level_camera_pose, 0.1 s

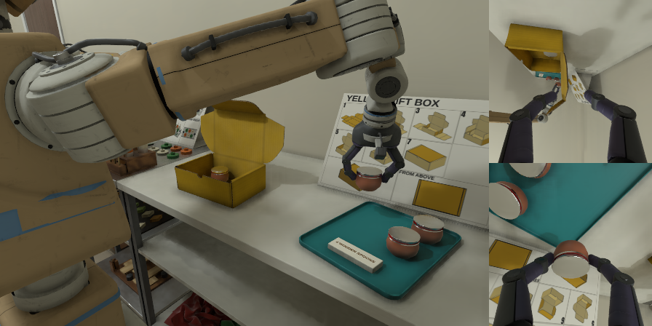R 279 264 632, 11 94 33, -95 0 31, 49, tips 0 -32 145, 0 33 146. L -195 163 1040, 74 51 -44, 47 6 88, 43, tips 0 30 146, 0 -30 147. Base. Camera 1178, -1 33 94, 100 3 0
R570566408511594533405500531049t500500500i500500500 L451541510574551456547506588043t500500500i500500500 B500500500

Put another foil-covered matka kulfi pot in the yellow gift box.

R569565408510594533405500531034t500529490i500458483
